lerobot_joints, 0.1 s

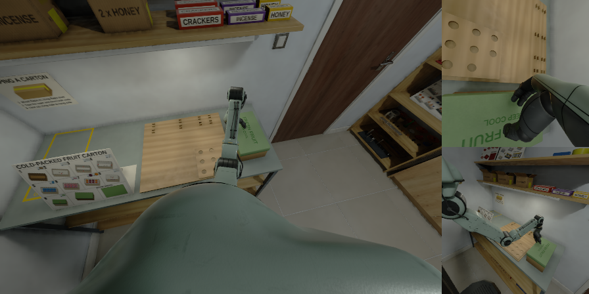R joints 19 36 81 -1 -102 -76, 660 -244 175, -13 -58 -80, 58 61 -54, 54, tips 20 19 149, 31 93 150, 8 93 150, -13 48 79. Torso joints 682. Base. Head -12 57. Camera 98 -14 869, 53 -11 -84, -20 -98 0
{"j1.pos": 19.4, "j2.pos": 35.7, "j3.pos": 81.5, "j4.pos": -0.7, "j5.pos": -102.2, "j6.pos": -76.5, "grip.pos": 47, "thumb_x.pos": 19.8, "thumb_y.pos": 19.3, "thumb_z.pos": 148.8, "index_x.pos": 30.7, "index_y.pos": 92.7, "index_z.pos": 150.3, "middle_x.pos": 8.4, "middle_y.pos": 92.7, "middle_z.pos": 149.7, "ring_x.pos": -13.4, "ring_y.pos": 48.4, "ring_z.pos": 79.5, "t1.pos": 682.2, "forward.pos": 0.0, "left.pos": 0.0, "turn_left.pos": 0.0, "pan.pos": -11.6, "tilt.pos": 57.3}

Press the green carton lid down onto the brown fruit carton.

{"j1.pos": 22.5, "j2.pos": 35.6, "j3.pos": 81.6, "j4.pos": 4.4, "j5.pos": -100.4, "j6.pos": -71.6, "grip.pos": 48, "thumb_x.pos": 20.0, "thumb_y.pos": 18.9, "thumb_z.pos": 148.8, "index_x.pos": 30.7, "index_y.pos": 92.0, "index_z.pos": 150.3, "middle_x.pos": 8.4, "middle_y.pos": 92.8, "middle_z.pos": 149.6, "ring_x.pos": -13.4, "ring_y.pos": 48.7, "ring_z.pos": 79.0, "t1.pos": 682.2, "forward.pos": 0.0, "left.pos": 0.0, "turn_left.pos": 0.0, "pan.pos": -11.7, "tilt.pos": 57.2}
